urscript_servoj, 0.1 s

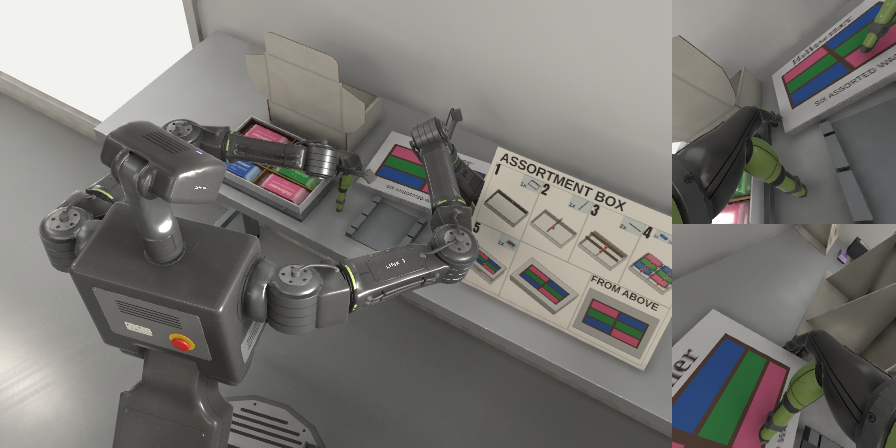R joints 73 48 -69 77 -132 108 -57, 554 -424 22, 13 9 -99, -19 -98 -12, 96, tips 13 -31 114, 21 94 126, 9 93 125, -10 95 122, -28 105 102. L joints 85 -8 -93 74 46 -80 84, 521 -159 19, 4 0 -100, -100 7 -4, 96, tips 15 12 123, 22 -108 123, 6 -107 125, -10 -41 66, -22 -39 59. Torso joints 380. Base. Camera -622 -559 1329, 60 23 -76, 32 -95 -3
servoj([1.2826, 0.8412, -1.1961, 1.3359, -2.3012, 1.8907, -0.9994]) # right
rq_move(0) # right
set_thumb([0.013, -0.031, 0.114]) # right
set_index([0.021, 0.094, 0.126]) # right
set_middle([0.009, 0.093, 0.125]) # right
set_ring([-0.010, 0.095, 0.122]) # right
set_little([-0.028, 0.105, 0.102]) # right
servoj([1.4843, -0.1480, -1.6225, 1.2922, 0.8095, -1.4024, 1.4600]) # left
rq_move(0) # left
set_thumb([0.015, 0.012, 0.123]) # left
set_index([0.022, -0.108, 0.123]) # left
set_middle([0.006, -0.107, 0.125]) # left
set_ring([-0.010, -0.041, 0.066]) # left
set_little([-0.022, -0.039, 0.059]) # left
set_torso([0.380])
set_base([0.000, 0.000, 0.0000])

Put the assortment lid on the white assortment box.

servoj([1.2833, 0.8374, -1.1932, 1.3371, -2.2942, 1.8876, -1.0000]) # right
set_index([0.014, 0.099, 0.123]) # right
set_middle([0.001, 0.092, 0.126]) # right
set_ring([-0.017, 0.101, 0.119]) # right
set_little([-0.028, 0.104, 0.102]) # right
servoj([1.4843, -0.1465, -1.6206, 1.3013, 0.8127, -1.3840, 1.4423]) # left
set_thumb([0.015, 0.013, 0.124]) # left
set_index([0.031, -0.109, 0.123]) # left
set_ring([-0.010, -0.041, 0.065]) # left
set_little([-0.021, -0.039, 0.059]) # left
set_base([0.000, 0.000, -0.0003])
